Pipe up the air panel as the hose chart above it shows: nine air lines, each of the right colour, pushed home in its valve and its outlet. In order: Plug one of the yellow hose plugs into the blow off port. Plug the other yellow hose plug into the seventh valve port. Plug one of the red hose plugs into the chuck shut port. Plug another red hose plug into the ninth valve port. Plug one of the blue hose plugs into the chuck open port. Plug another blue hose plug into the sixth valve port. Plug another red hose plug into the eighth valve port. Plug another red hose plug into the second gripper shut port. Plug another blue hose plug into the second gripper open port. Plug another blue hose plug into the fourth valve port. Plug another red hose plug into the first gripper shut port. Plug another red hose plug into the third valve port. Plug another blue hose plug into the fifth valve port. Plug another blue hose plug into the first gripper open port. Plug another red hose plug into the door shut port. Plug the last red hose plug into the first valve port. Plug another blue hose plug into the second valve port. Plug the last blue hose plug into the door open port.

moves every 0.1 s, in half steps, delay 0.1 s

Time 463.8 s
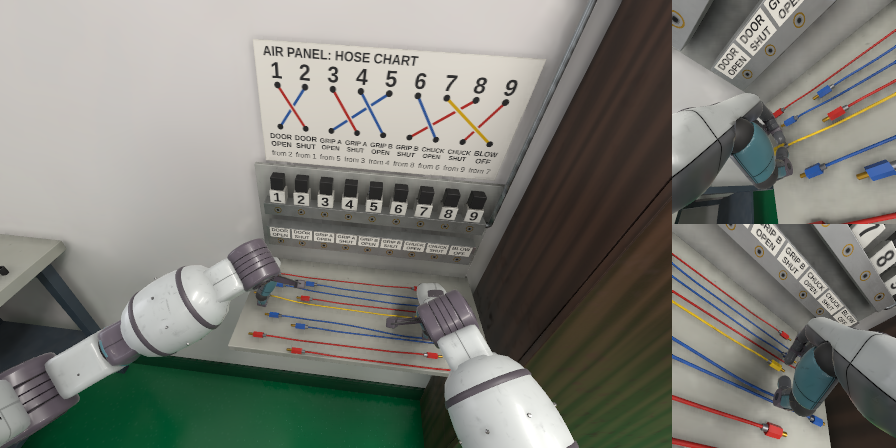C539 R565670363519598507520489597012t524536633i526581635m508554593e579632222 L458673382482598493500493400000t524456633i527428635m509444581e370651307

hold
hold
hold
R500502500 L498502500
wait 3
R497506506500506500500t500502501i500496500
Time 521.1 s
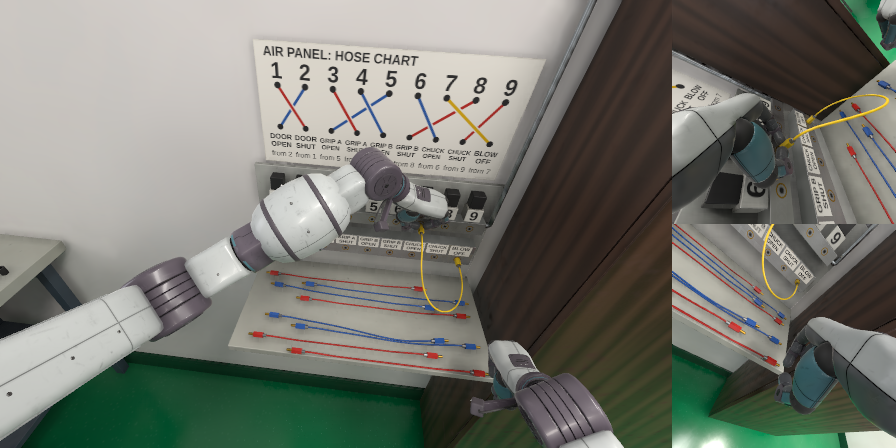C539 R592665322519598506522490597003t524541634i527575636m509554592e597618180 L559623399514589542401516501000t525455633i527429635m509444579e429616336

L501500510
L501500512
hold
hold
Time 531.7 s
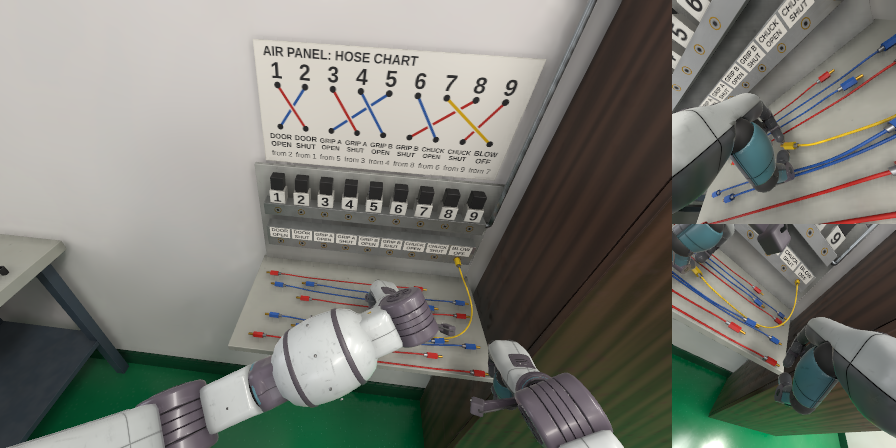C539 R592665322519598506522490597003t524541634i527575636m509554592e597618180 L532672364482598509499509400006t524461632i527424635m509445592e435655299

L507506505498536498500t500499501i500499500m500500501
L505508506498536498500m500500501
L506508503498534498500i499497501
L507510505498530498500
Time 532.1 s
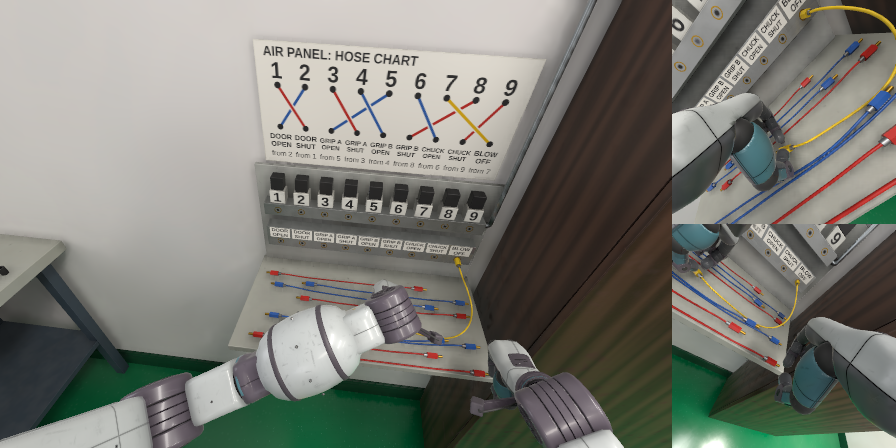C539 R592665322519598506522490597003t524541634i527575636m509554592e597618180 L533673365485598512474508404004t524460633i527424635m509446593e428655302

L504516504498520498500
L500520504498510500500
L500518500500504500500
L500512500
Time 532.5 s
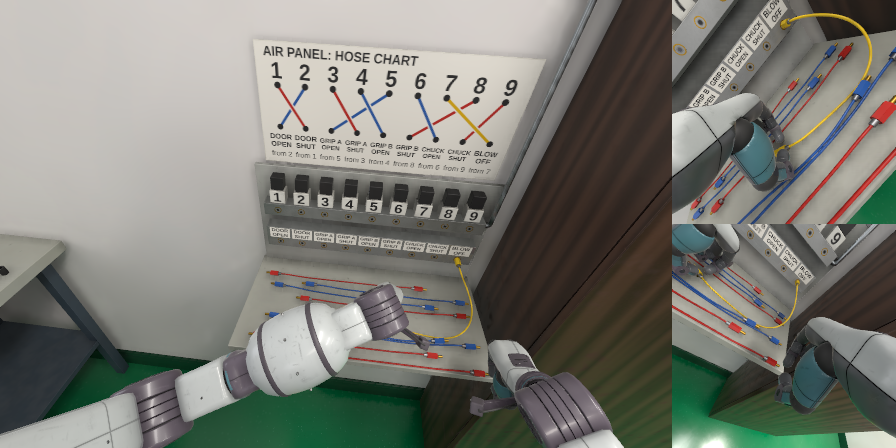C539 R591665322519598506522490597003t524541634i527575636m509554592e597618180 L534676366487598513459507409005t524460634i526423635m508446593e424655303

L500508500
hold
hold
hold
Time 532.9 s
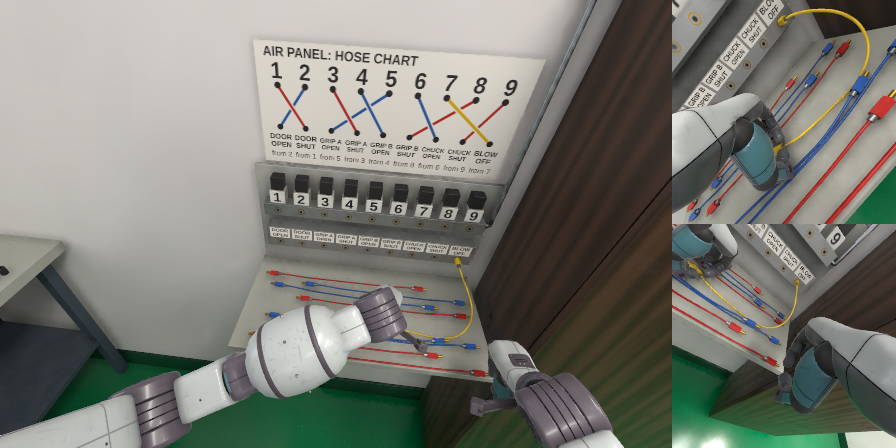C539 R591665322519598506522490597003t524541634i527575636m509554592e597618180 L534678366487598513459507409005t524460633i526423635m508446593e423656303

L502502500t499496500i500503500
Lt500495500i501505500
L502502500t500495500
Lt500501500i500500501
Lt500499498i500502498m500500499
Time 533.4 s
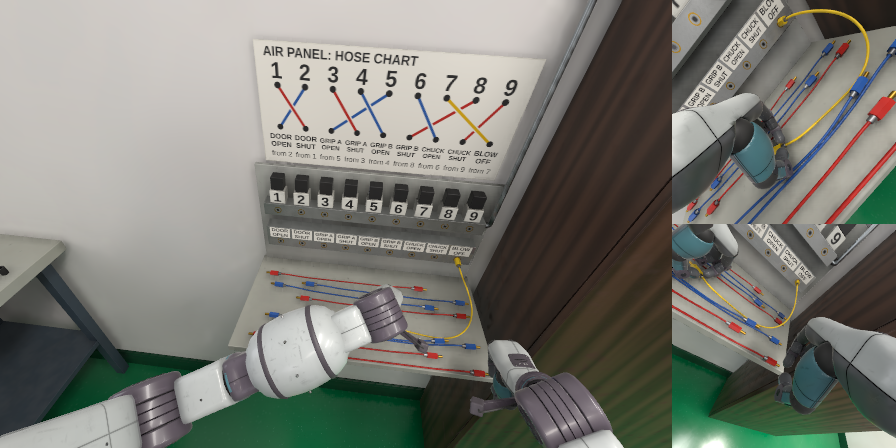C539 R591665322519598506522490597003t524541634i527575636m509554592e597618180 L535678366487598513459507409000t524456634i527426636m508446593e423656303

L500500500t500498498m500500496
L500494500t501496499i501503499e499494508
L500486500m500500496
L500476500m500500496
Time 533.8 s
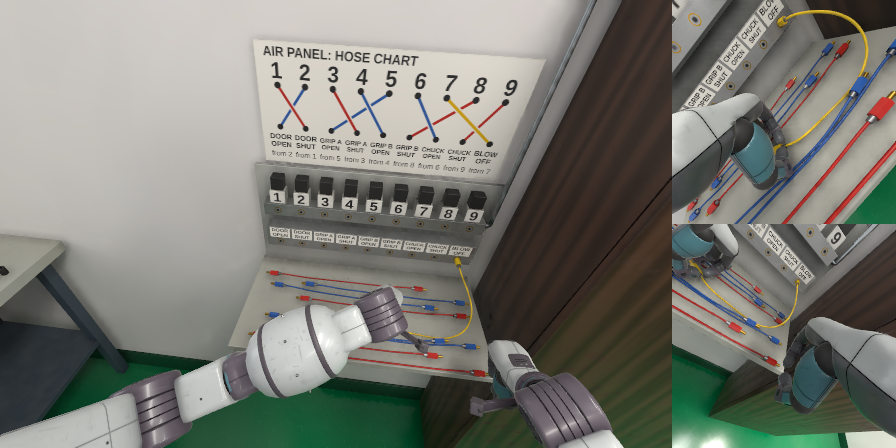C539 R592665322519598506522490597003t524541634i527575636m509554592e597618180 L535677366487598514459507409000t524456632i527427635m508445589e423656303

L500474500i500503498m500500496
L502480500i500504498m500500496
Lm500500496
Lm500500496
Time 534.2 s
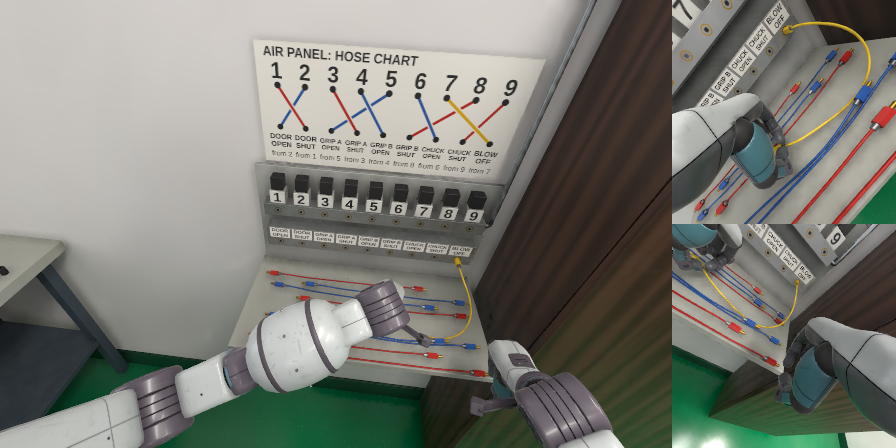C539 R592665322519598506522490597003t524541634i527575636m509554592e597618180 L535673366487598514459507409000t525455633i527427635m508445585e424654305

Lt500497499
L500498498m500499497
L497488492
L496476482
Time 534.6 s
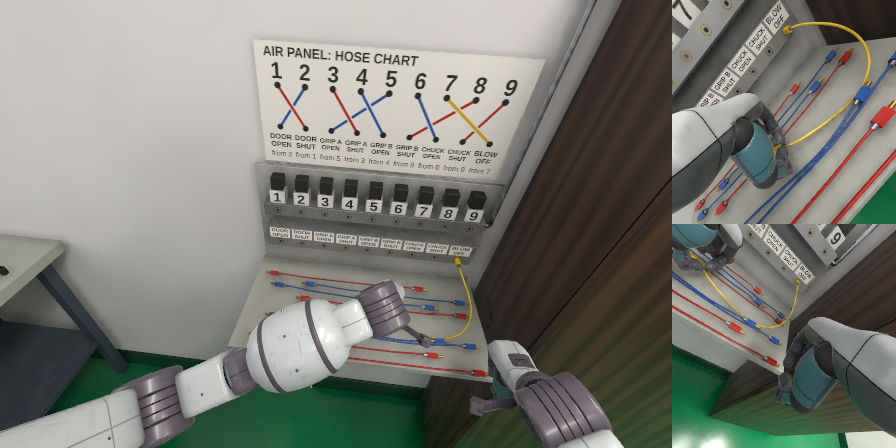C539 R592665322519598506522490597003t524541634i527575636m509554592e597618180 L535673366487598513459507409000t524455633i527427635m508445581e424654305

L497458472500504500500
L498446464500508500500
L505436469500518500500t500496498i501505498m500500499
L514436478500526500500e495478531
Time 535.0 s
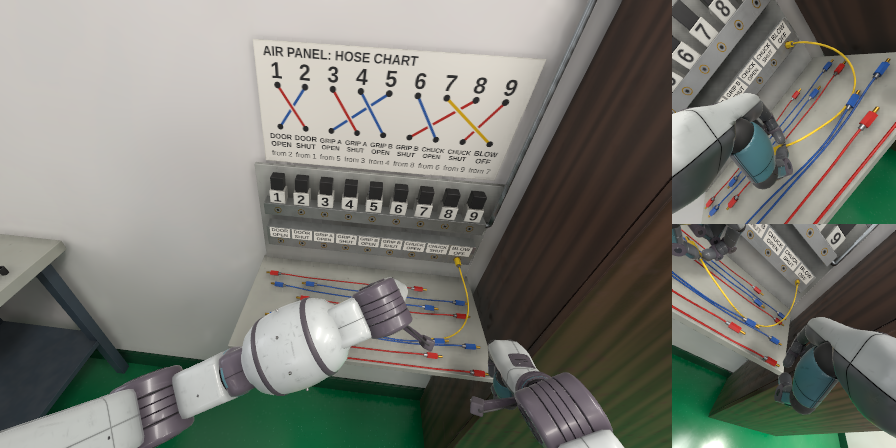C539 R592665322519598506522490597003t524541634i527575636m509554592e597618180 L534664360488598514455508411000t524455633i527427635m508444580e424654305

L519436490500534500500t500495497i501506497e482456556
L521440494500538500500t500494497i501507496e479450563
L524440495500540498500t501493497i502508496e483456550
L524442495500542498500t501492497i502509496
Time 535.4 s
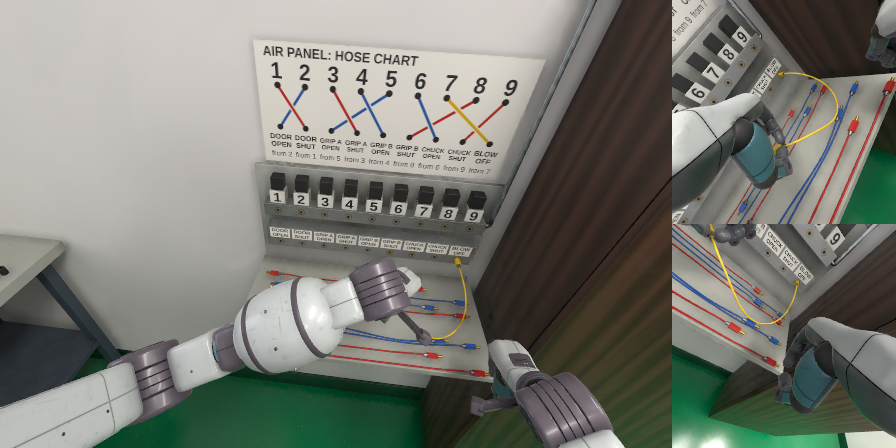C539 R592665322519598506522489597003t524541634i527575636m509554592e597618180 L538651357492598518435509425000t524455633i527427635m508444579e421647314

L524438495500542498500
L524438495500542498500
L526440495498542496500i501509495
L524440497498540496500
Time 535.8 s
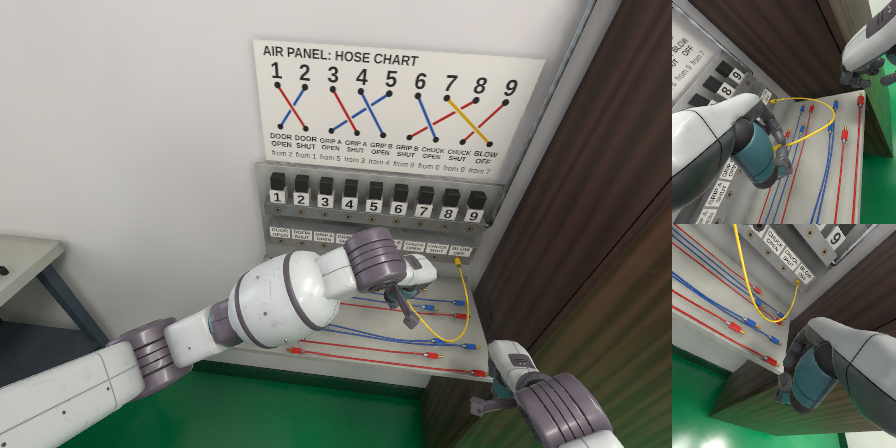C539 R592665322519598506522490597003t524541634i527575636m509554592e597618180 L544639356498598520416510447000t524455633i528428636m508444579e420640321

L524440497500540496500
L524440495500542498500
L524440497500542498500
L524438499500540496500
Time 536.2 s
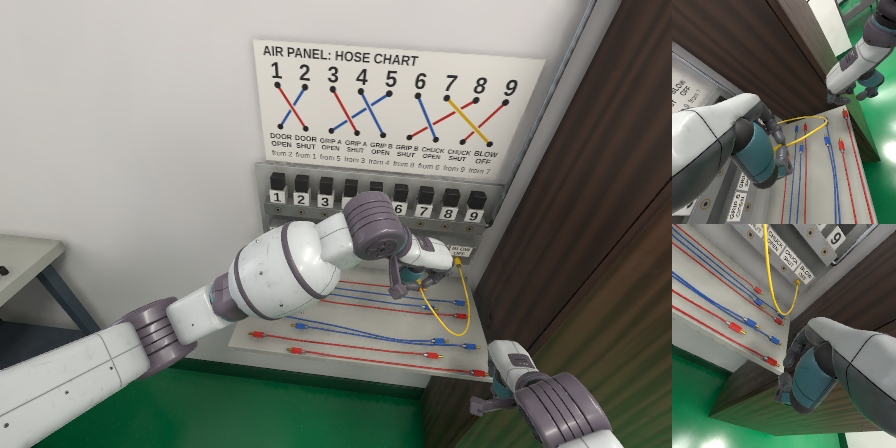C539 R591665322519598506522490597003t524541634i527575636m509554592e597618180 L549626355505598520404511474000t524455633i527428636m508444579e422633327

L523448510500536496500
L521456524500530498500
L518472550500520500500
L514484571498510498500
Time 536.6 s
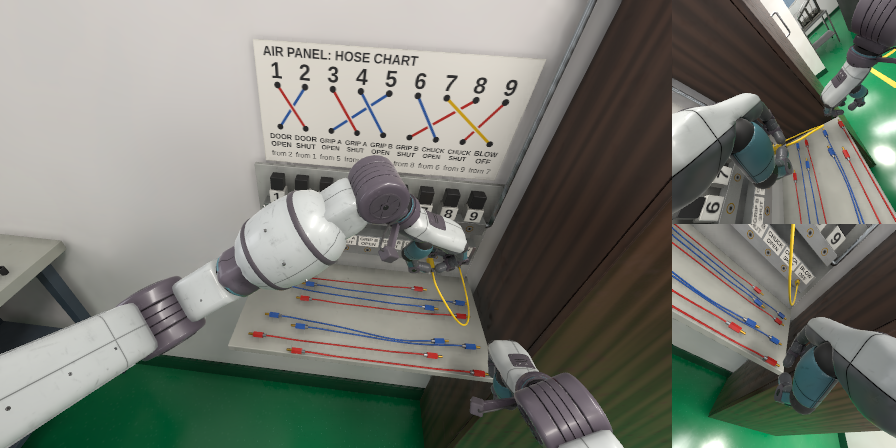C539 R591665322519598506522490597003t524541634i527575636m509554592e597618180 L553616358511598519401512497000t524455633i527428636m508444579e426624332

L512494587498504498500
L510498593
L510504589
L509512582498498500500
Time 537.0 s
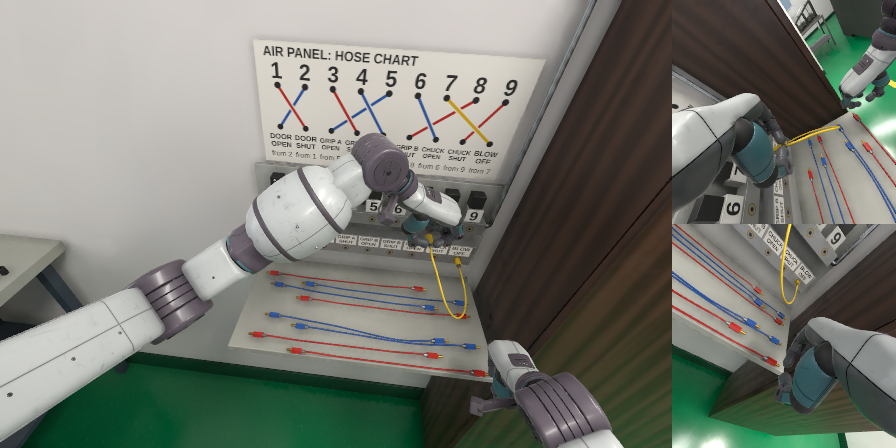C539 R591665322519598506522490597003t524541634i527575636m509554592e597618180 L556615375512598517401512500000t524455633i527428636m508444579e429617335

L509524565496500500500
L508532551494500499500
L506542540494500501500
L504540534494500501500
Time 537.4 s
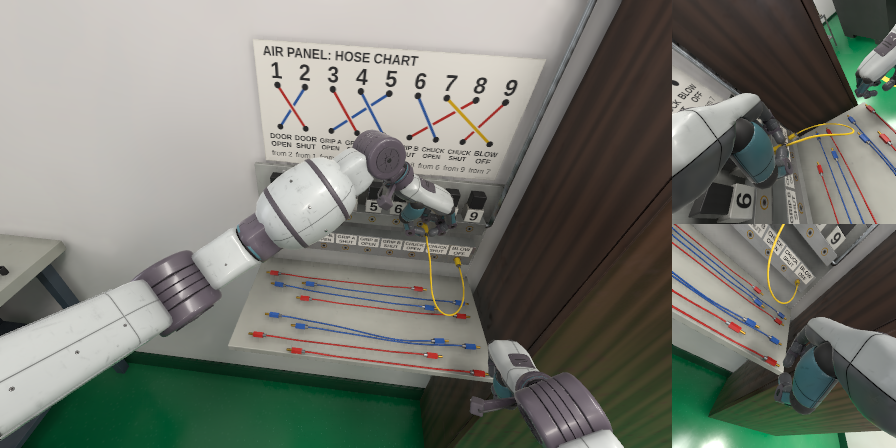C539 R592665322519598506522490597003t524541634i527575636m509554592e597618180 L558621388512599513401512500000t524455633i527428636m508444579e434612336

L505530526496500500500
L502520516496500500500
L503510506
L500502502t500495498i501507496
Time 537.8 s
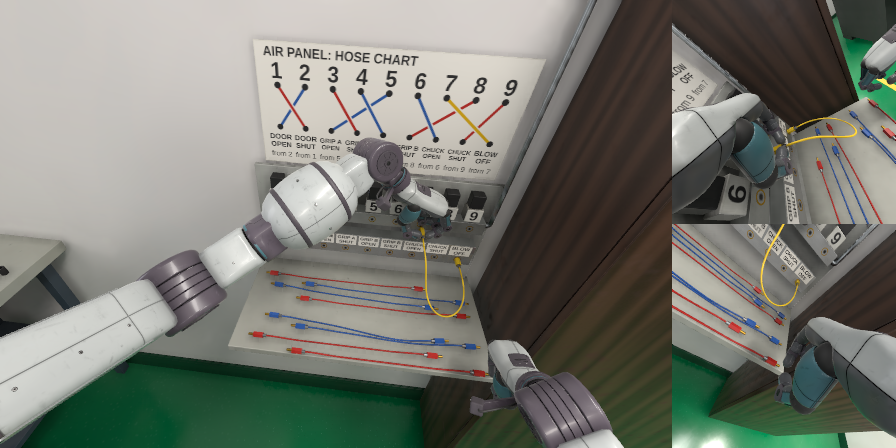C539 R592665322519598506522490597003t524541634i527575636m509554592e597618180 L559626392511599509401511500000t524455633i527428636m508444579e436612335

Lt500497499i501504497
hold
hold
hold
